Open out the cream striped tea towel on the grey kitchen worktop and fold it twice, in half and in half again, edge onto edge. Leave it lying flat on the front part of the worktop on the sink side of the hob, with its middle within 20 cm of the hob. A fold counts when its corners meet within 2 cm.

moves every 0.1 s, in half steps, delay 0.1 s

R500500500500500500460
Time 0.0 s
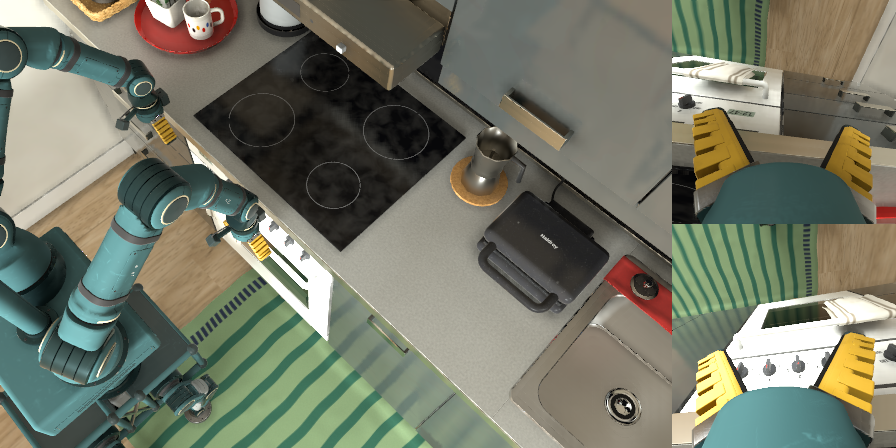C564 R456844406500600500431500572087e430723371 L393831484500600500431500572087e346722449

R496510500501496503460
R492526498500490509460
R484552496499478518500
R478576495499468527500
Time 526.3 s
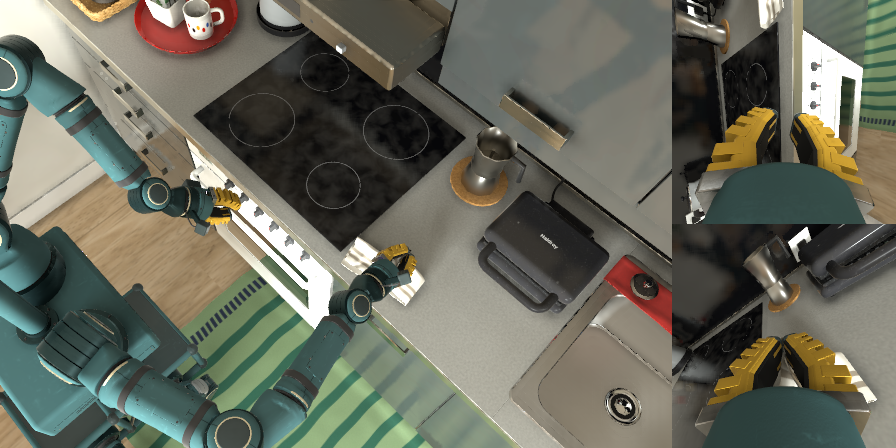C564 R547802376565529570558540429000e464775276 L450802406574564519443576468018e361716433

hold
hold
hold
hold
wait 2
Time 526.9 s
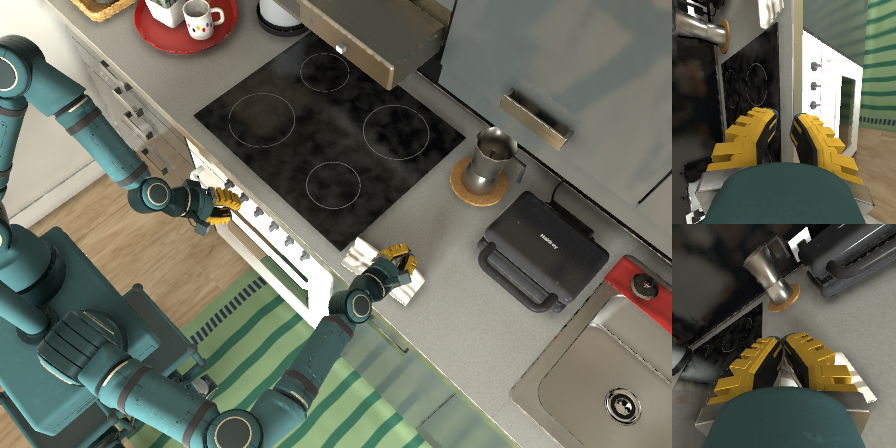C564 R547802376565529570558540429000e464775276 L450802406574564519443576468018e361716433

hold
hold
hold
hold
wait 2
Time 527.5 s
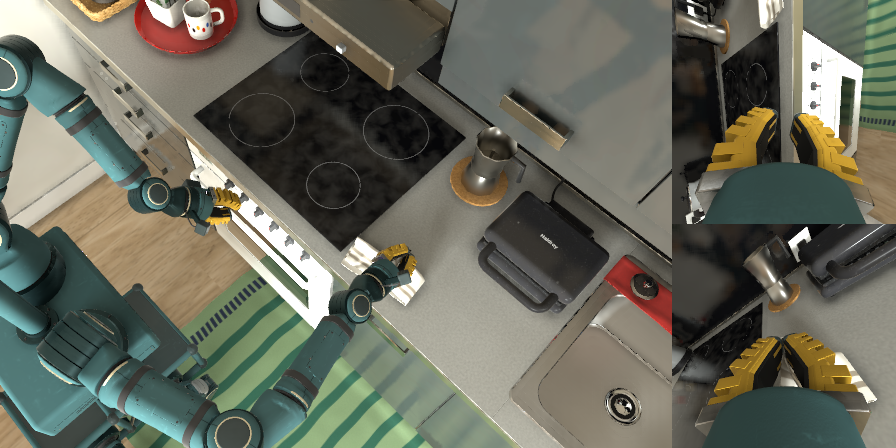C564 R547802376565529570558540429000e464775276 L450802406574564519443576468018e361716433

hold
hold
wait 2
R495506504498498499500
R487512507493496496500
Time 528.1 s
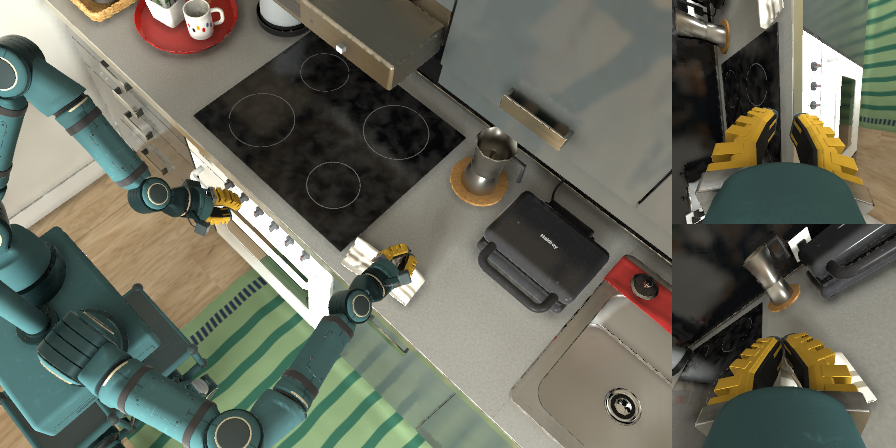C564 R547802376565529570558540429000e464775276 L450802406574564519443576468018e361716433

R476524515488492493500
R469532520484490491500
R464538524481488490500
R462538525480486487500
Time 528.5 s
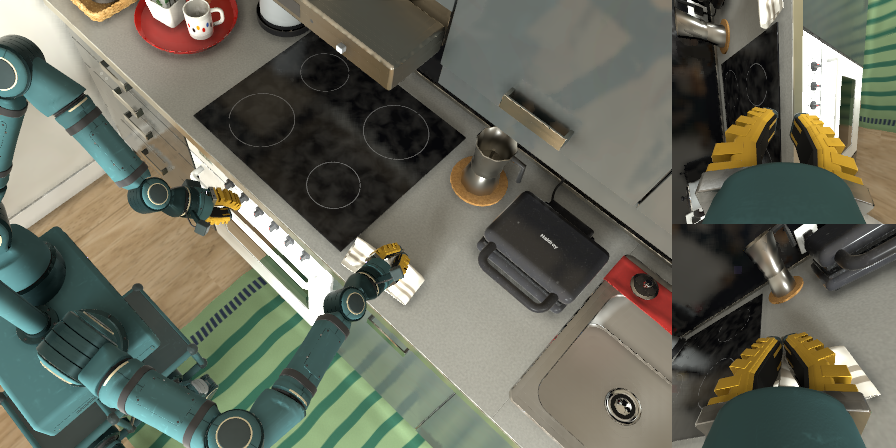C564 R543806379563532571563533429000e464776277 L450802406574564519443576468018e361716433

R462538525478486486500
R462540525478486486500
R462538528479484484500
R466534525481484485500
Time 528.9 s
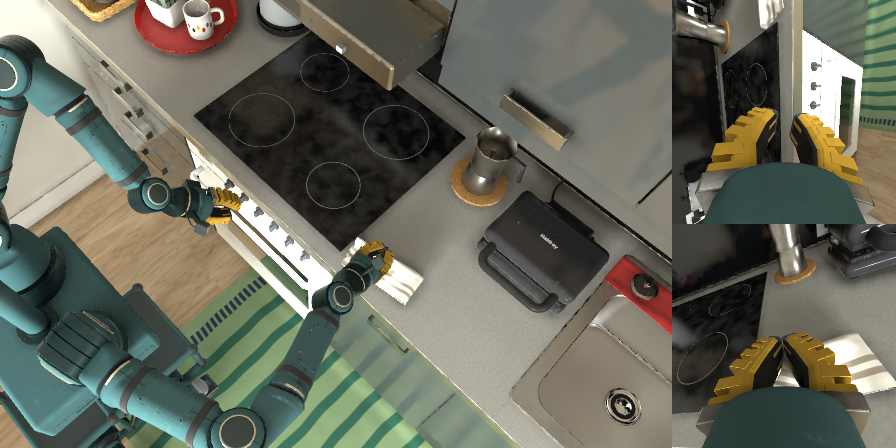C564 R535814384560536572572515432000e465778278 L450802406574564519443576468018e361716433

R471528525483486486500
R477520522484488487500
R483516518486490488500
R488510514490492490500
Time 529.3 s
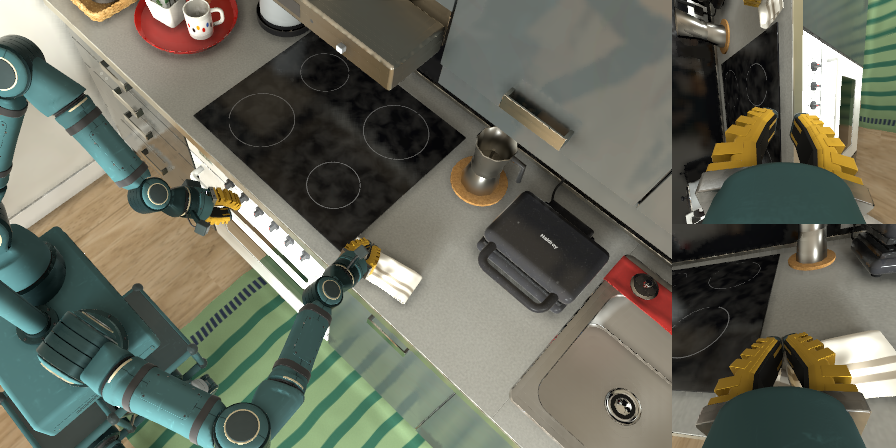C564 R529820389556539573579499439000e466779280 L450802406574564519443576468018e361716433

R492508511492494494500
R494506508495496497500
R498502504496498498500
R499500502
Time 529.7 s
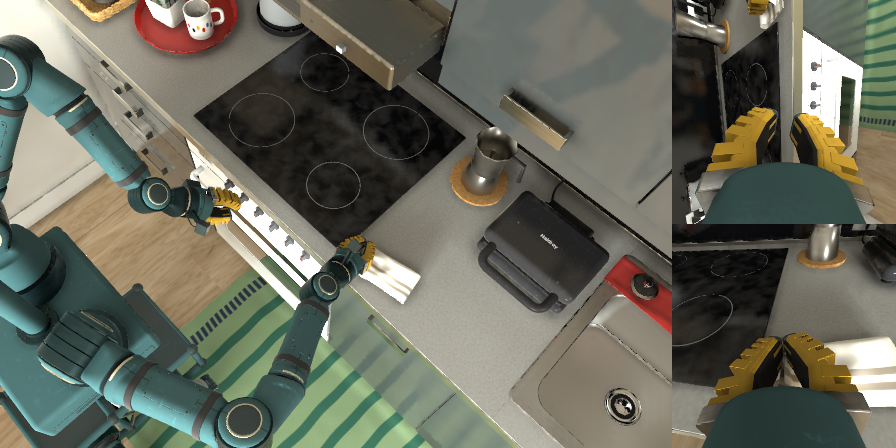C564 R527822391555541573582491443000e467778282 L450802406574564519443576468018e361716433

hold
hold
hold
hold
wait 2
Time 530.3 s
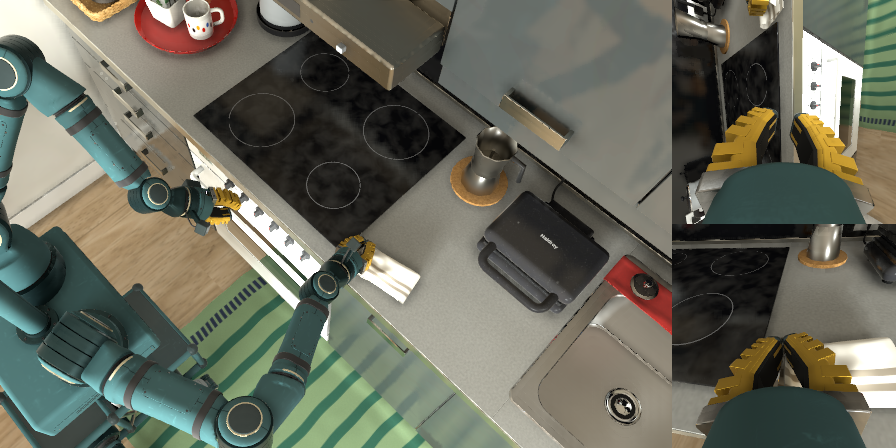C564 R527822392555541573582491443000e467778282 L450802406574564519443576468018e361716433

hold
hold
hold
hold
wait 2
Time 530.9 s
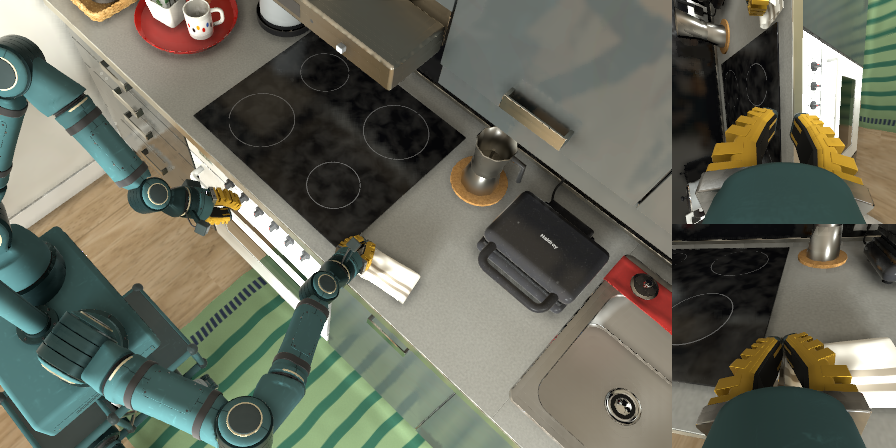C564 R527822392555541573582491443000e467778282 L450802406574564519443576468018e361716433

R498496499501500498500
R499490497
R497486496501502498500
R496482495501504498500
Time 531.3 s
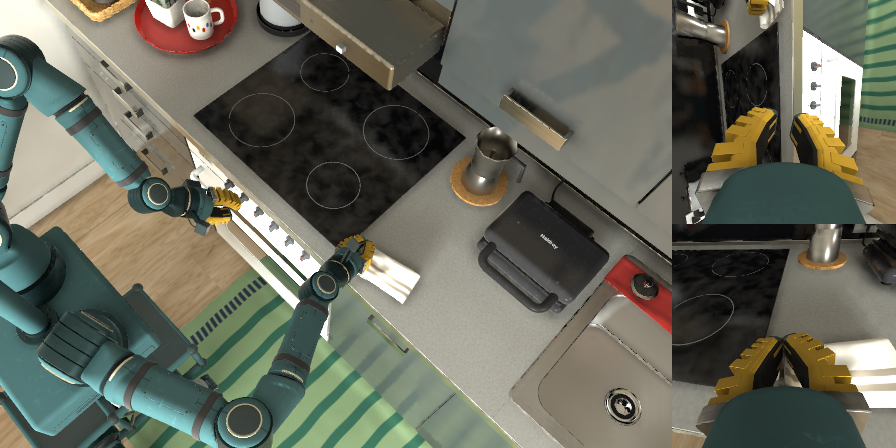C564 R527821391556540573582490443000e467778282 L450802406574564519443576468018e361716433

R490488493502504496500
R489494492500504496500
R486500492500502496500
R484504496498502495500
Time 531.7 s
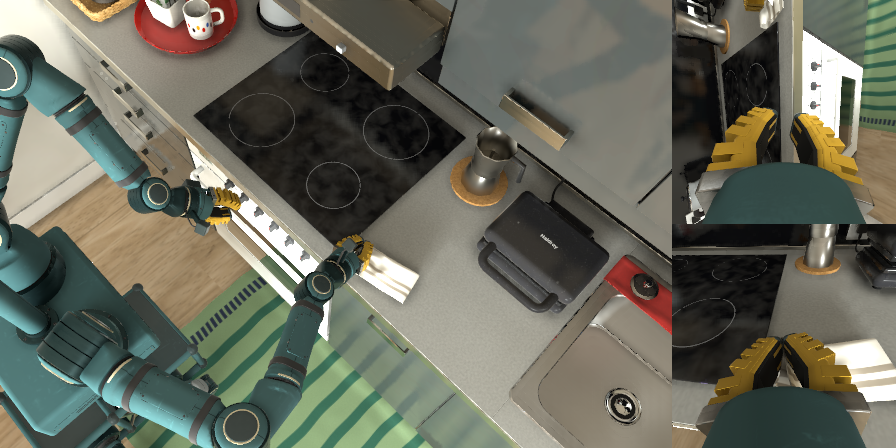C564 R525819390558538572580489441000e465779279 L450802406574564519443576468018e361716433

R489510499498502495500
R493512505497502496500
R496514507497500496500
R496512507497500496500
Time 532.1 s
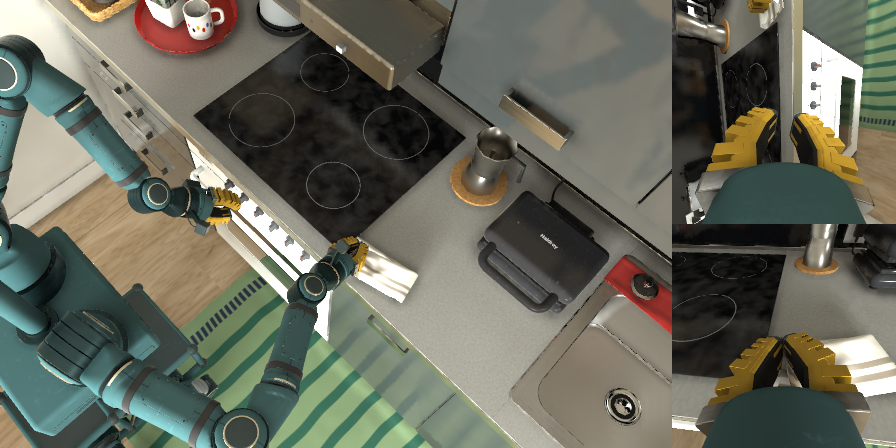C564 R523820390561537570579486440000e465782278 L450802406574564519443576468018e361716433

R501512507496500498500
R506510510496500498500e507492513
R509508512496498498500e509490516 Le499504506
R509506509496498500500
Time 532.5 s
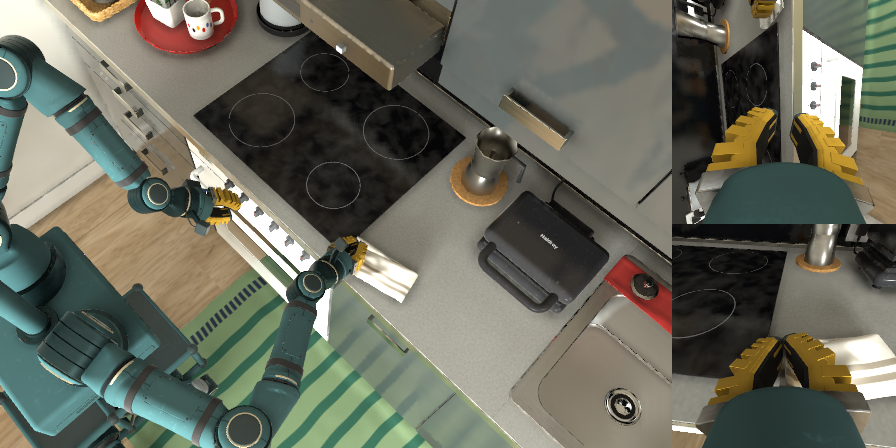C564 R523823391561538570578483440000e466784280 L450802406574564519443576468018e360716433

R507502508
R504506505498500499500
R503504504
hold
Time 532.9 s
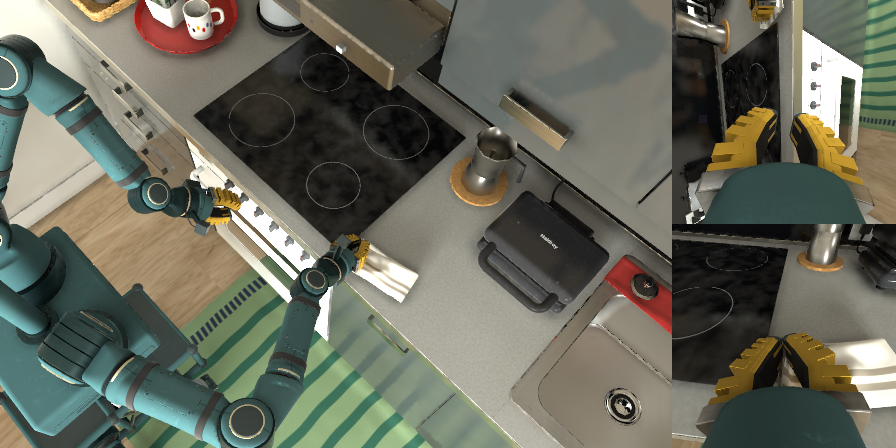C564 R524824393561539569579481441000e467783282 L450802406574564519443576468018e361716434

hold
hold
hold
hold
hold
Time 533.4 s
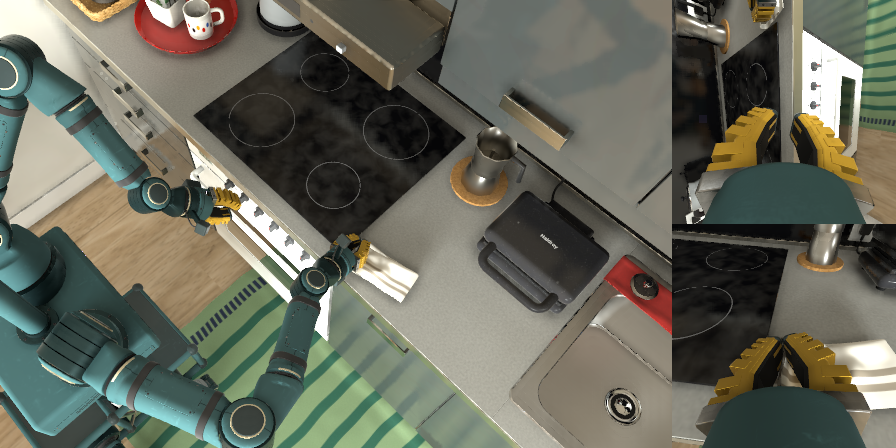C564 R525824393561539569579481441000e467783283 L450802406574564519443576468018e360716434

hold
hold
hold
hold
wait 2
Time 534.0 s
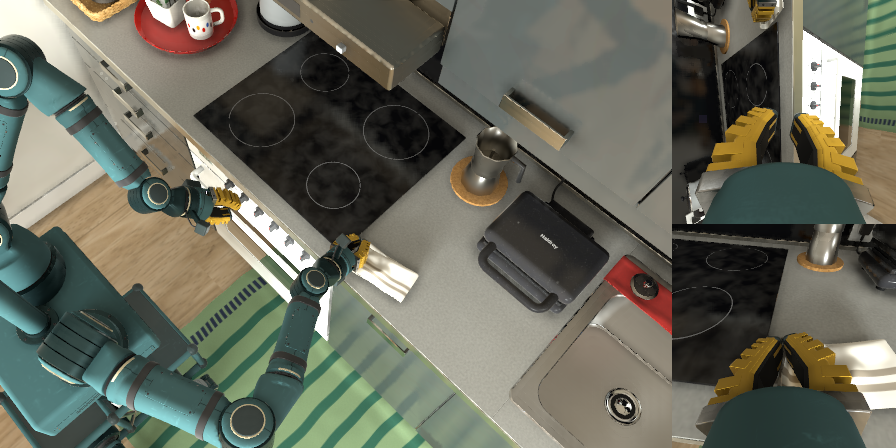C564 R525824393561539569579481441000e467783283 L450802406574564519443576468018e360716434

hold
hold
hold
hold
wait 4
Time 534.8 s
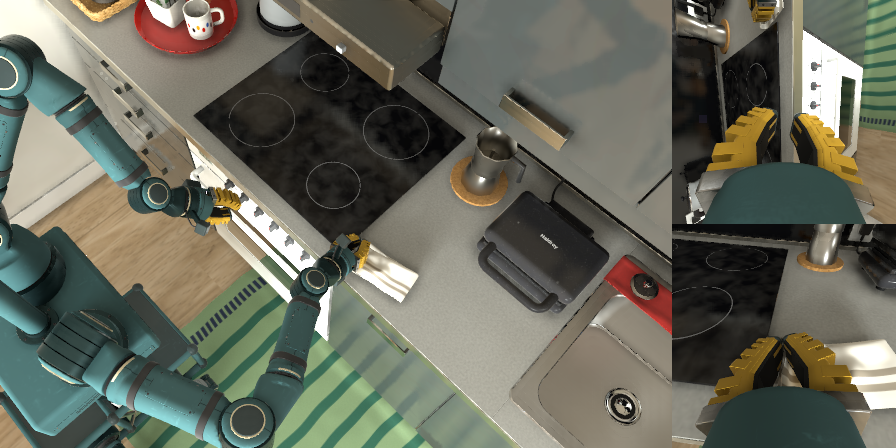C564 R525824393561539569579481441000e467783283 L450802406574564519443576468018e360716434

hold
hold
hold
hold
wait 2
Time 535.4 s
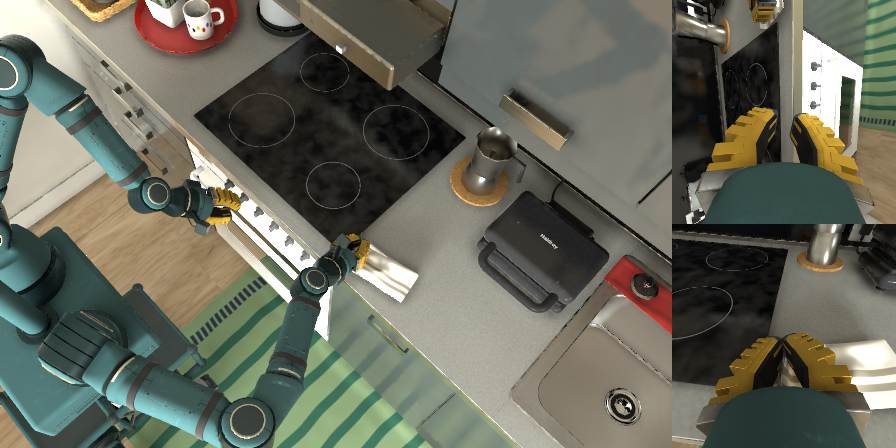C564 R525824393561539569579481441000e467783283 L450802406574564519443576468018e360716434

hold
hold
hold
hold
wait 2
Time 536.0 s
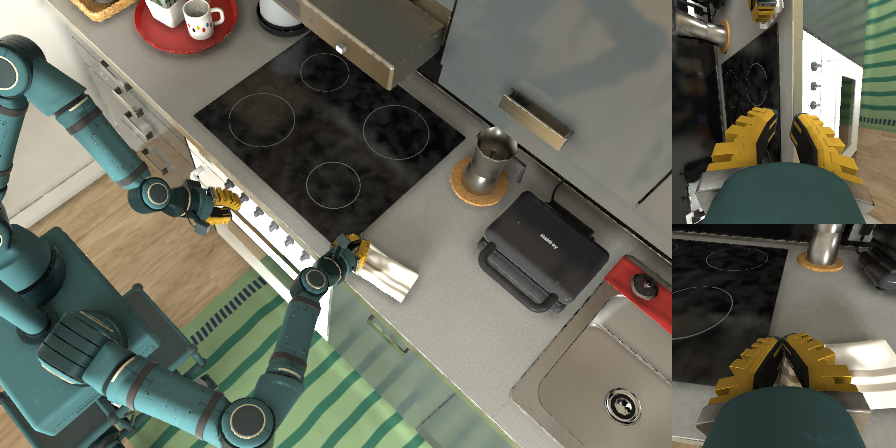C564 R525824393561539569579481441000e467783283 L450802406574564519443576468018e360716434

hold
hold
hold
hold
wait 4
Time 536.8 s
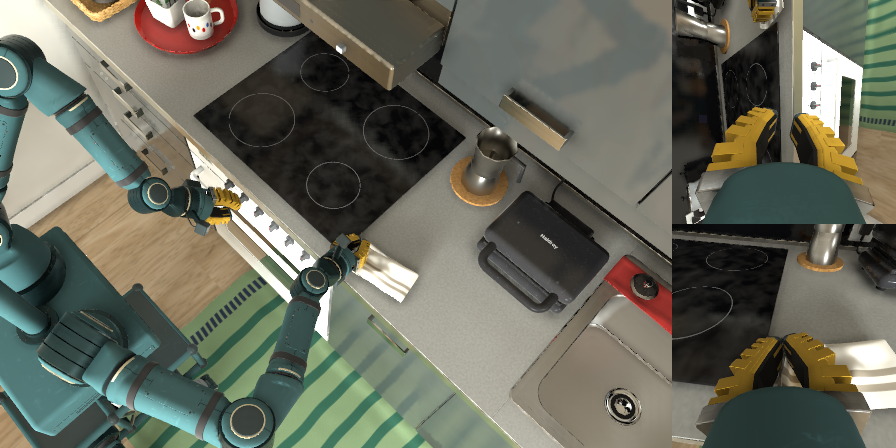C564 R525824393561539569579481441000e467783283 L450802406574564519443576468018e360716434

hold
hold
hold
hold
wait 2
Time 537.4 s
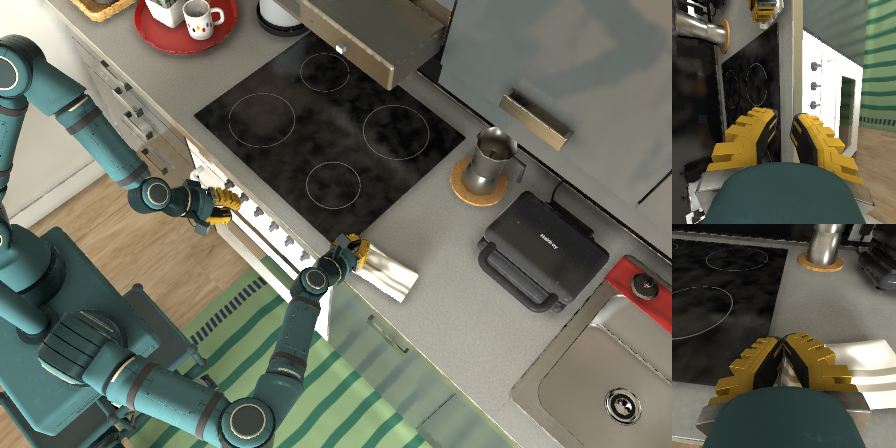C564 R525824393561539569579481441000e467783283 L450802406574564519443576468018e360716434

hold
hold
hold
hold
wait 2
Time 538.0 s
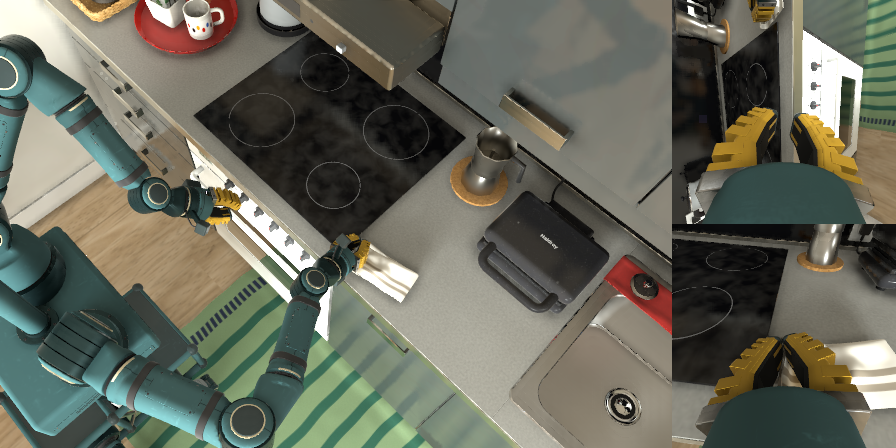C564 R525824393561539569579481441000e467783283 L450802406574564519443576468018e360716434

hold
hold
hold
hold
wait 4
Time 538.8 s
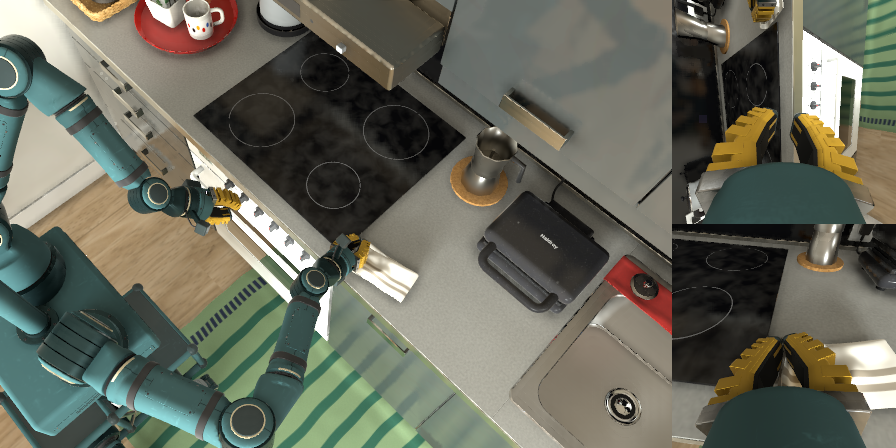C564 R525824393561539569579481441000e467783283 L450802406574564519443576468018e360716434

hold
hold
hold
hold
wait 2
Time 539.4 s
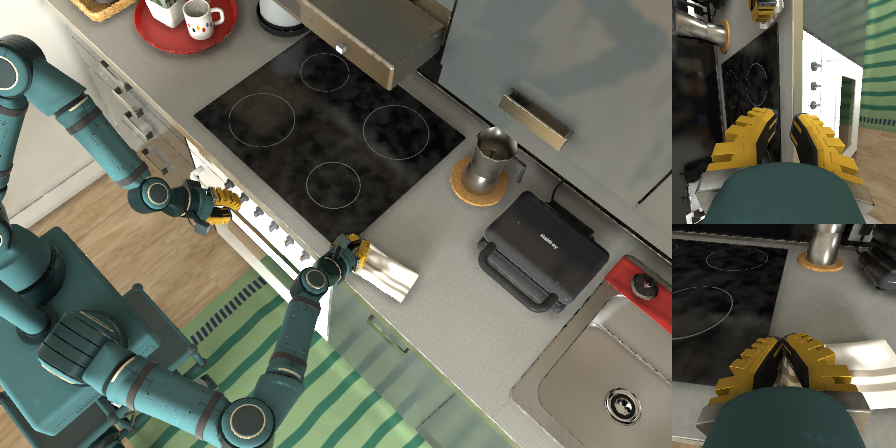C564 R525824393561539569579481441000e467783283 L450802406574564519443576468018e360716434

hold
hold
hold
hold
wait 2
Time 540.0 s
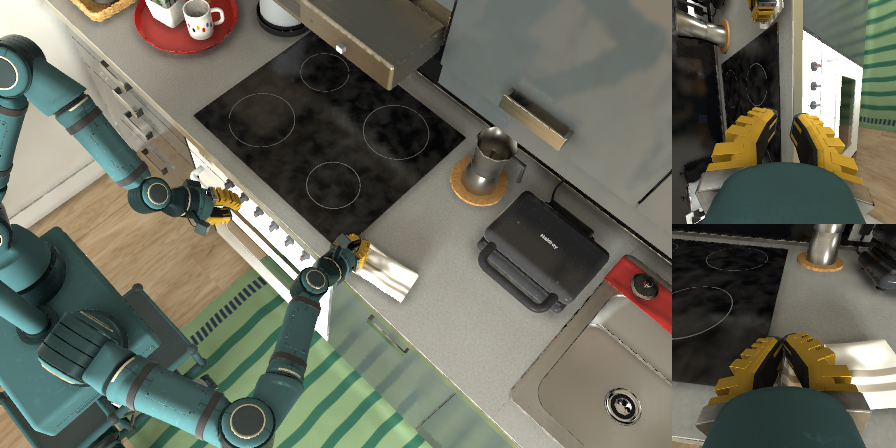C564 R525824393561539569579481441000e467783283 L450802406574564519443576468018e360716434

hold
hold
hold
hold
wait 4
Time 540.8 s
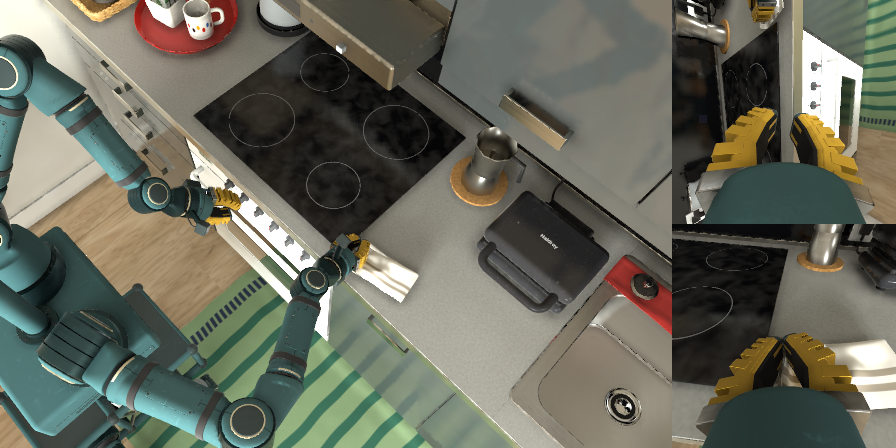C564 R525824393561539569579481441000e467783283 L450802406574564519443576468018e360716434

hold
hold
hold
hold
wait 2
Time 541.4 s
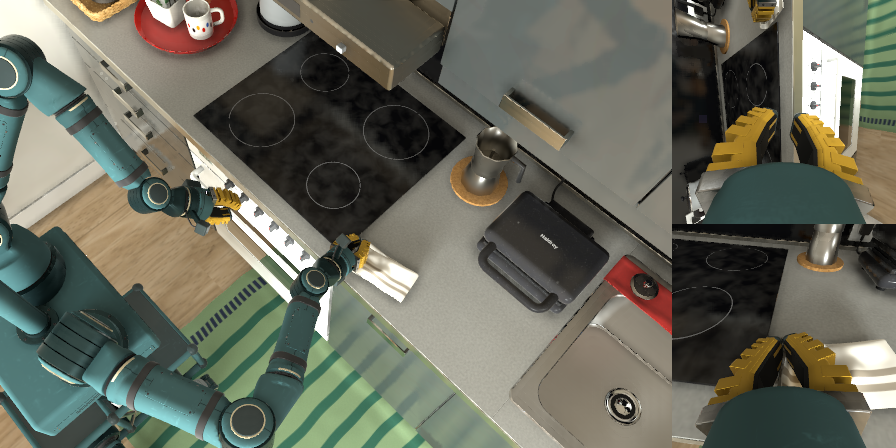C564 R525824393561539569579481441000e467783283 L450802406574564519443576468018e360716434

hold
hold
hold
hold
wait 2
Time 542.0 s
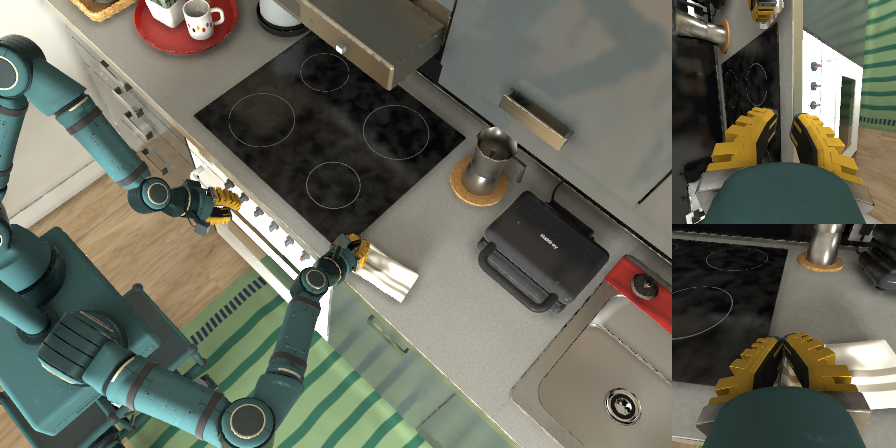C564 R525824393561539569579481441000e467783283 L450802406574564519443576468018e360716434

hold
hold
hold
hold
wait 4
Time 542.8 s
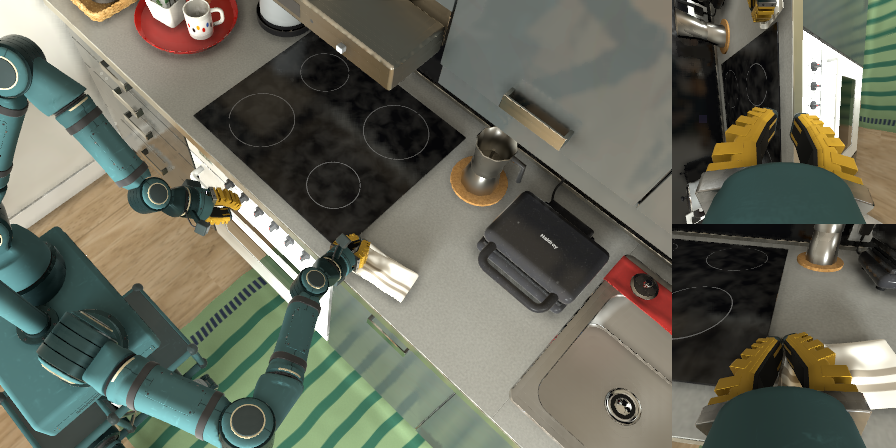C564 R525824393561539569579481441000e467783283 L450802406574564519443576468018e360716434

hold
hold
hold
hold
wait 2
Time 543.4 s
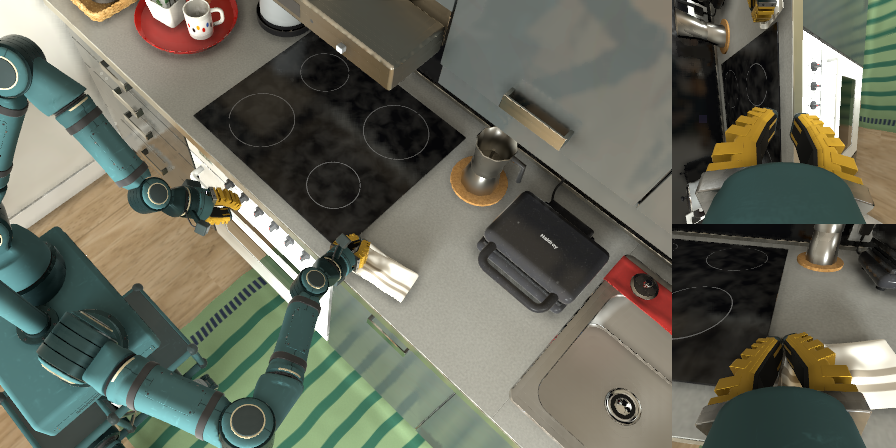C564 R525824393561539569579481441000e467783283 L450802406574564519443576468018e360716434

hold
hold
hold
hold
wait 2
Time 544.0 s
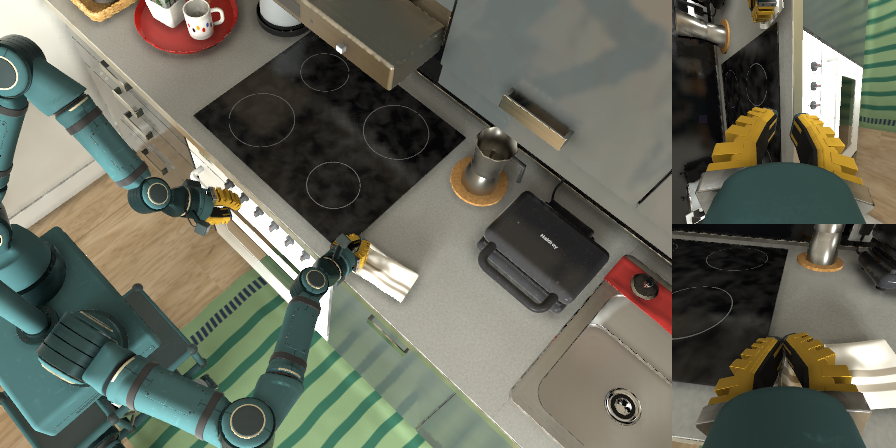C564 R525824393561539569579481441000e467783283 L450802406574564519443576468018e360716434

hold
hold
hold
hold
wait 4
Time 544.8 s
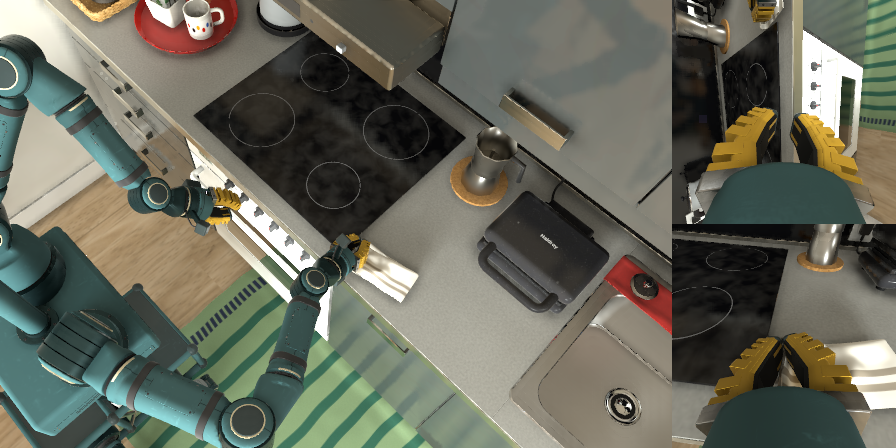C564 R525824393561539569579481441000e467783283 L450802406574564519443576468018e360716434

hold
hold
hold
hold
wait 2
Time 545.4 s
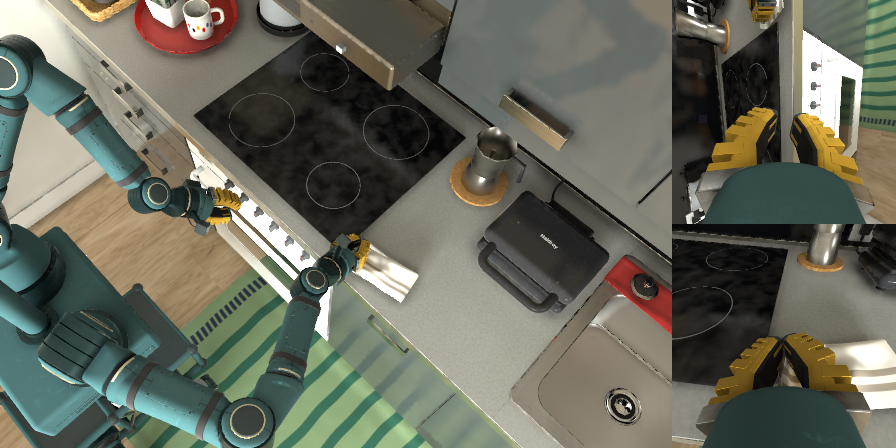C564 R525824393561539569579481441000e467783283 L450802406574564519443576468018e360716434

hold
hold
hold
hold
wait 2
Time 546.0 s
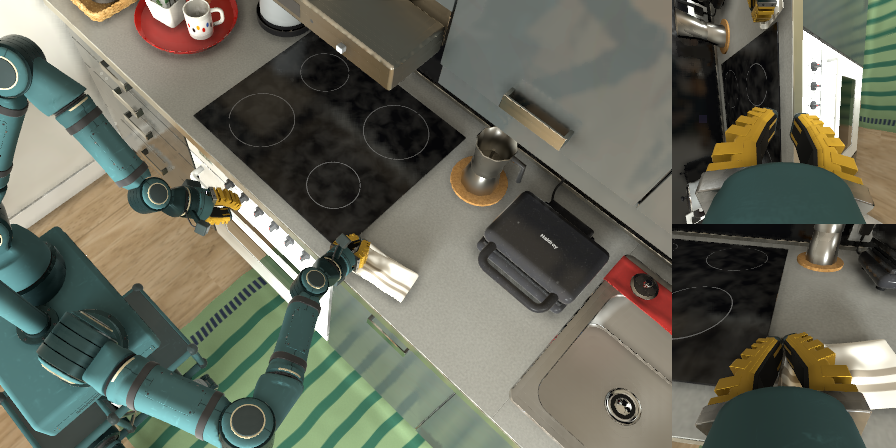C564 R525824393561539569579481441000e467783283 L450802406574564519443576468018e360716434

R500500500500500500522
hold
hold
hold
hold
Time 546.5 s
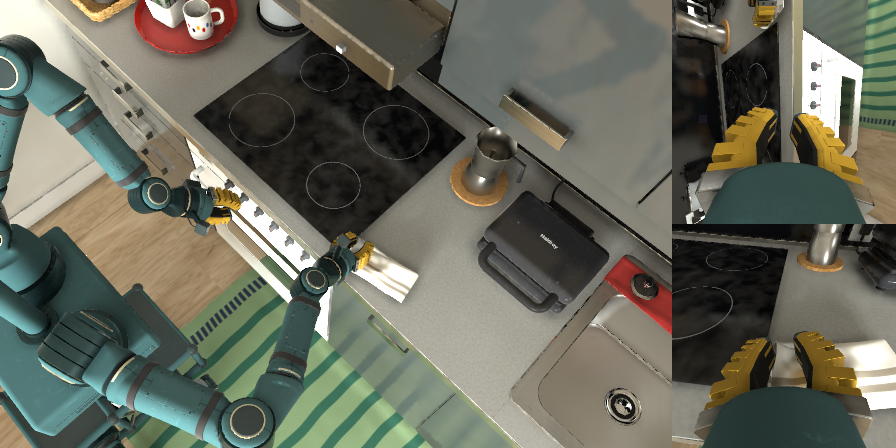C564 R525824393561539569579481441024e467783283 L450802406574564519443576468018e360716434

hold
hold
hold
R500496500500500500526
R499490502
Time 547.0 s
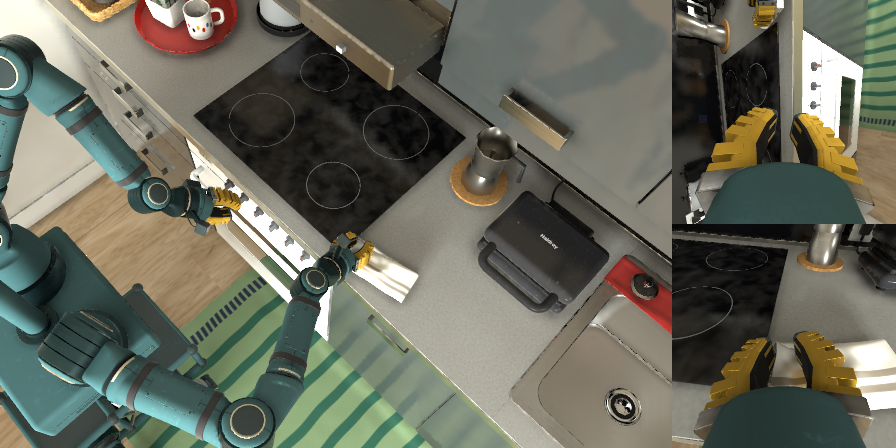C564 R525824393561539569579481441024e467783283 L450802406574564519443576468018e360716434

R495482504
R495476504500500500540
R495470504500500500540
R496468500500500500525
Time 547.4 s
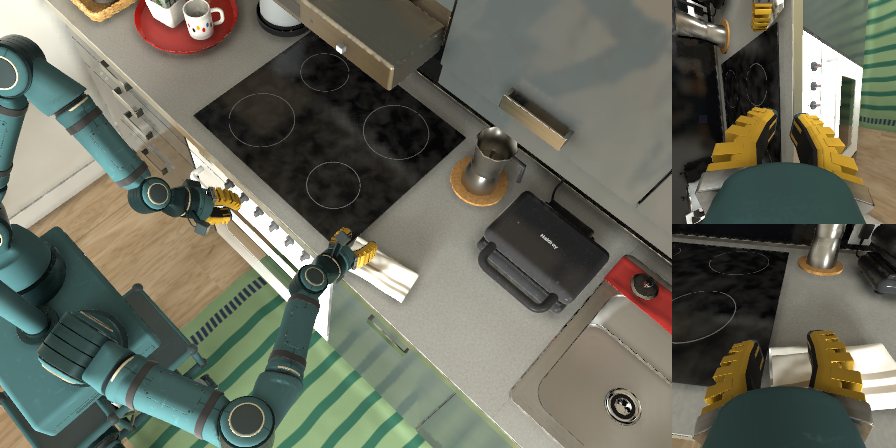C564 R524821394561539569579481441062e467780283 L450802406574564519443576468018e360716434

R493460492
R492454482
R490448472
R490446463499500502500
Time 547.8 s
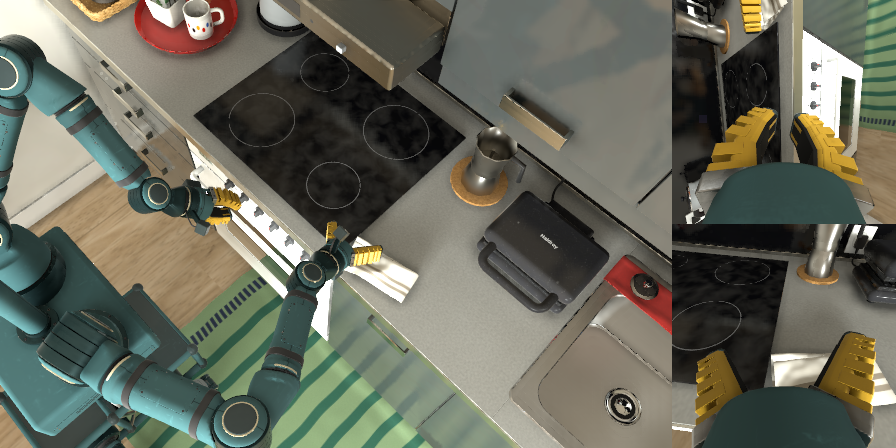C564 R523813392561539569579481441087e466772281 L450802406574564519443576468018e360716434

R491452450500498504500
R492466439502498505500
R493476421502496508500
R494486410501496510500
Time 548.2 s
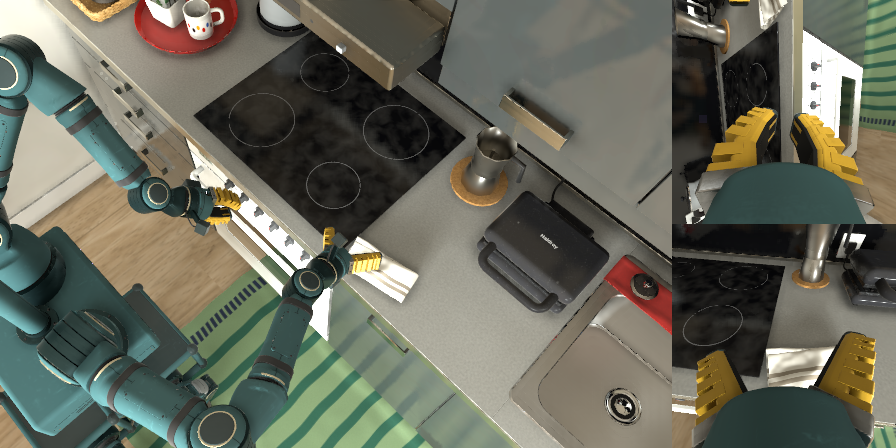C564 R521803383560540570580483442087e459760274 L450802406574564519443576468018e360716434

R493490403503494511500
R494492406503494511500
R495494404502494513500
R495494404502494513500
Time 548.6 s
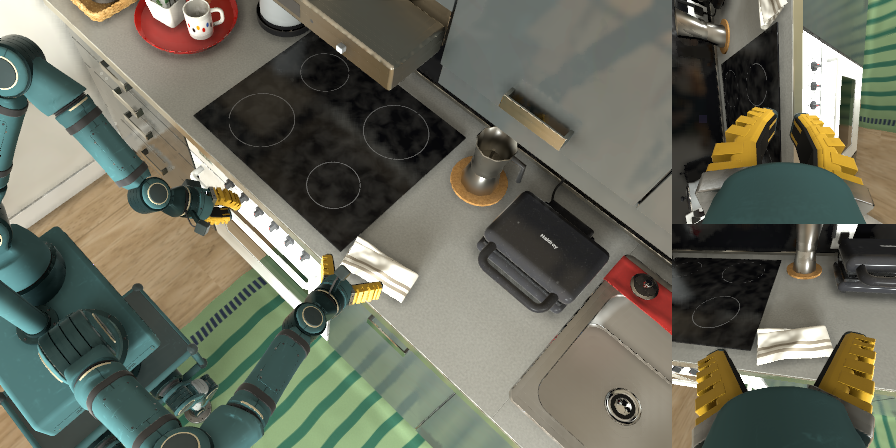C564 R519801364554543573583490445087e446749265 L450802406574564519443576468018e360716434

R494492410502496513500
R494494415501496510500
R495496434501496507500
R499496456502498505500
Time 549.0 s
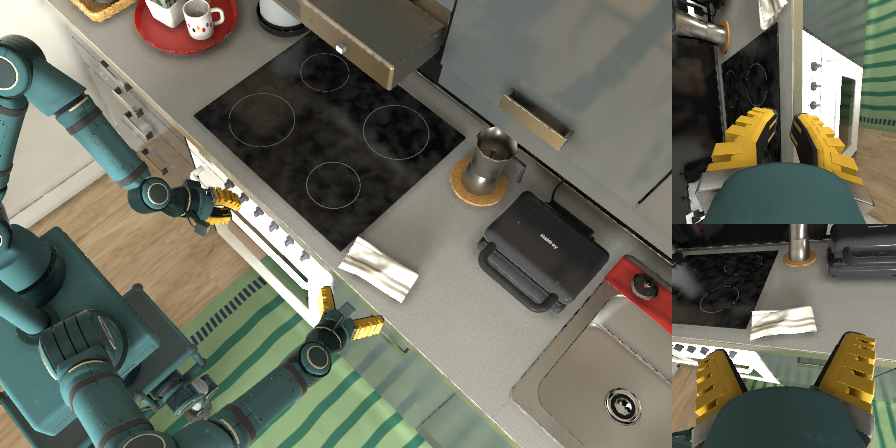C564 R518799345548546575585498447087e435738262 L450802406574564519443576468018e360716434

R501498482
R501500494
hold
hold
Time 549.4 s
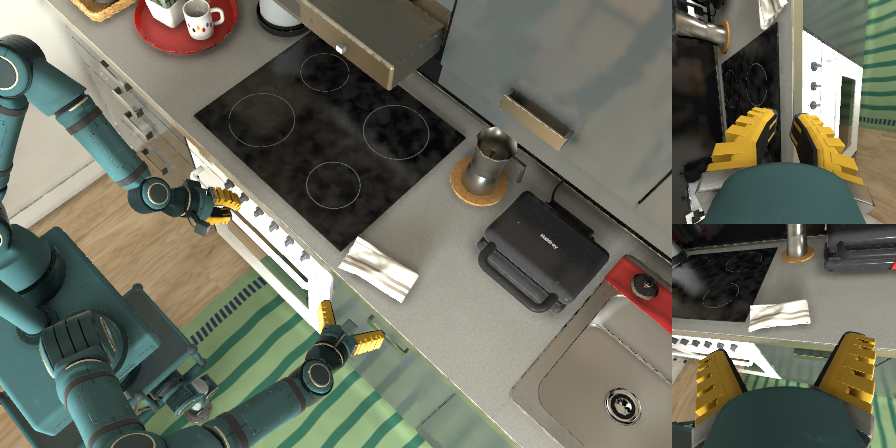C564 R518799339546547575585500448087e433735262 L450802406574564519443576468018e360716434

R499506506496496495473
R497510514491490488500
R496518525484484480500
R495526531478480473500
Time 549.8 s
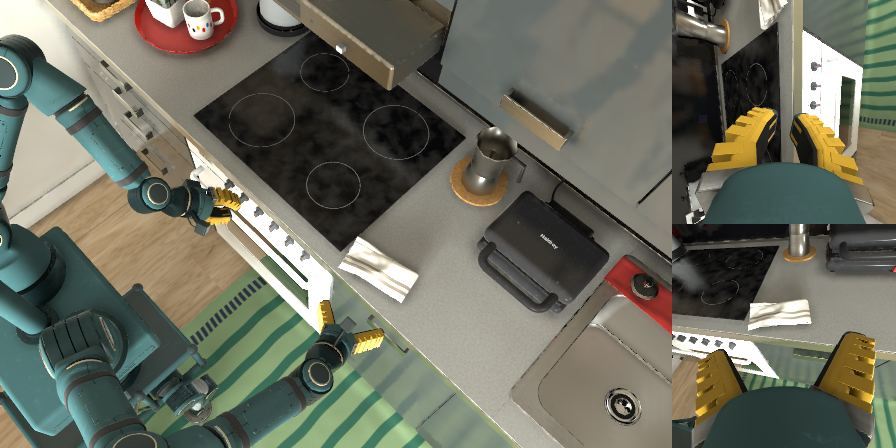C564 R517800340546547576587495451085e433736262 L450802406574564519443576468018e360716434

R494532537474476468500
R492532541472474464500
R492532541472476464500
R492534541472474464500
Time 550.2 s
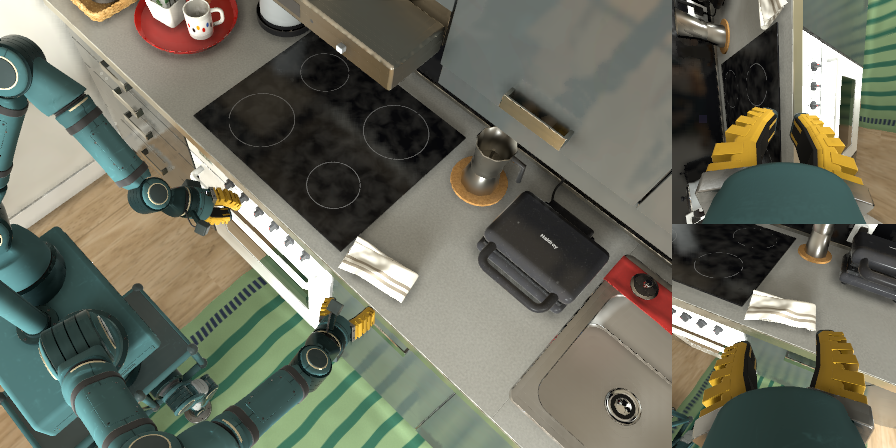C564 R516806347544550574589469468061e438740263 L450802406574564519443576468018e360716434

R492534541472474464500
R493532539472474464500
R493532539472476464500
R492532541472474464500
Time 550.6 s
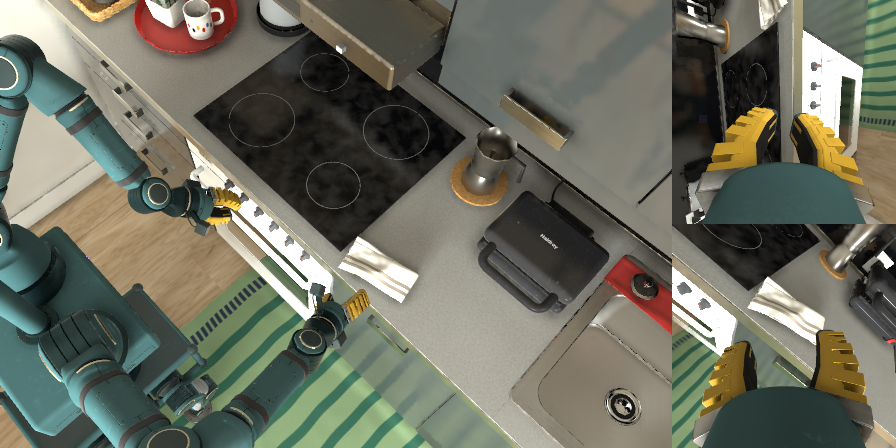C564 R515813356544553572581442493061e444744266 L450802406574564519443576468018e360716434

R494534540472476467500
R496534537476476469500
R497536535478478473500
R501538532481480476500
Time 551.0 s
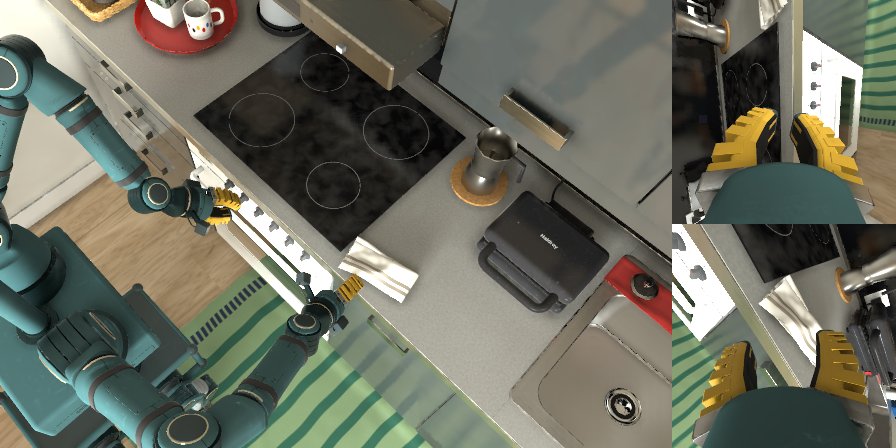C564 R513819364545556570564425519061e450747271 L450802406574564519443576468018e360716434

R504540531480480478500
R502542530482480479500
R503540529482482479500
R502536526484484480500
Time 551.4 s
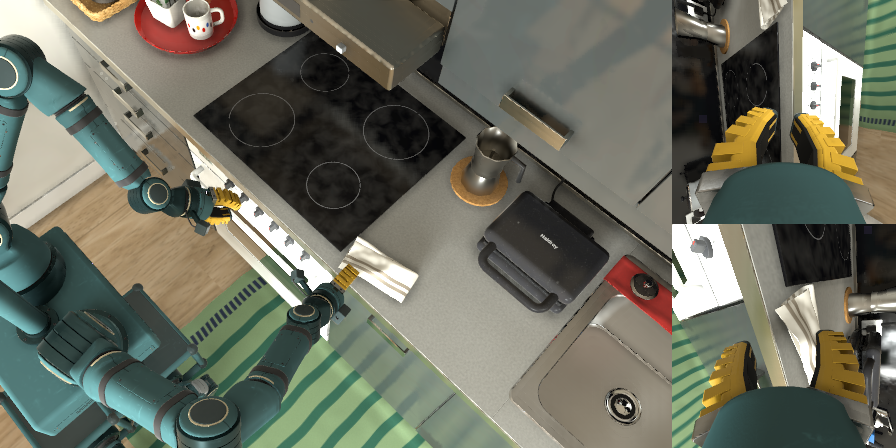C564 R514828371544557569546420537061e457750278 L450802406574564519443576468018e360716434

R502526522488488484500
R501518514491490491500
R501510507496496495500
hold
